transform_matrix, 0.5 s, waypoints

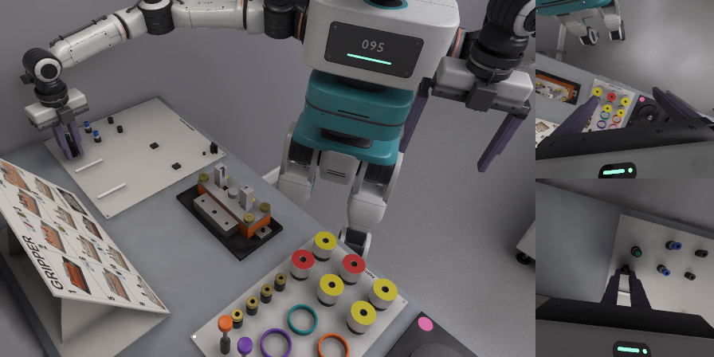R 390 -690 879, 0 0 -100, -92 40 0, 20. L 407 167 1174, 0 0 -100, 0 100 0, 128. Base. Camera 1012 -13 1613, -69 -15 -71, -29 95 8
right matrix: -0.401 -0.916 0.000 0.390 -0.916 0.401 -0.001 -0.690 0.001 -0.001 -1.000 0.879; gripper: 0.020
left matrix: -1.000 0.000 0.000 0.407 0.000 1.000 -0.001 0.167 0.000 -0.001 -1.000 1.174; gripper: 0.128
base: 0.000 0.000 0.000

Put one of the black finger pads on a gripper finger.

right matrix: -0.401 -0.916 0.000 0.390 -0.916 0.401 -0.001 -0.656 0.001 0.000 -1.000 0.906; gripper: 0.000
